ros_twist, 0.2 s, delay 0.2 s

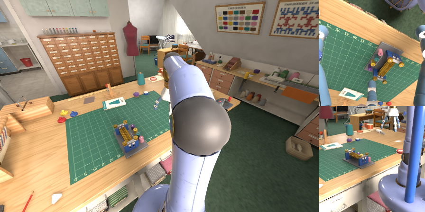R 383 -181 304, 0 0 -100, 0 100 0, 142, tips 0 -82 147, 71 41 147, -71 41 147. Camera 14 105 689, 68 -42 -60, -52 -85 0

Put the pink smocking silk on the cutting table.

twist: {linear: {x: 0.093, y: 0.111, z: -0.123}, angular: {x: 0.00, y: 0.00, z: 0.00}}
gripper: {position: 0.142}
thumb: {thumb_x: 0.000, thumb_y: 0.000, thumb_z: 0.000}
index: {index_x: 0.000, index_y: 0.000, index_z: 0.000}
middle: {middle_x: 0.000, middle_y: 0.000, middle_z: 0.000}
